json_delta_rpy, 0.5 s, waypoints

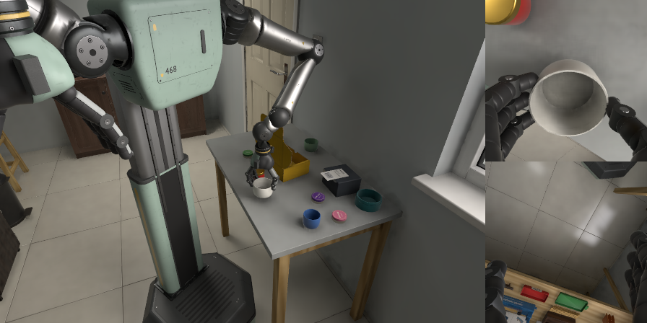R 411 -440 606, 0 0 -100, 0 100 0, 126, tips 0 -75 145, 23 74 147, 0 74 147, -23 74 147. L 189 267 74, 0 0 -100, 99 12 0, 76, tips 0 50 145, 23 -37 146, 0 -44 146, -23 -38 147. Base. Camera 770 -519 788, -56 64 -53, 77 64 -3

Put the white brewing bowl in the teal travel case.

{"right": {"position": {"x": -0.1, "y": -0.1, "z": 0.0}, "rotation": {"roll": 0.0, "pitch": -0.1, "yaw": 0.0}}, "left": {"position": {"x": 1.8, "y": -0.7, "z": 39.2}, "rotation": {"roll": 0.0, "pitch": 0.0, "yaw": 1.0}, "grip": 0.49, "thumb": {"thumb_x": 0.0, "thumb_y": -22.9, "thumb_z": -2.0}, "index": {"index_x": 0.0, "index_y": 11.5, "index_z": -1.8}, "middle": {"middle_x": 0.0, "middle_y": 12.7, "middle_z": -1.0}, "ring": {"ring_x": 0.0, "ring_y": 12.7, "ring_z": -1.9}}}
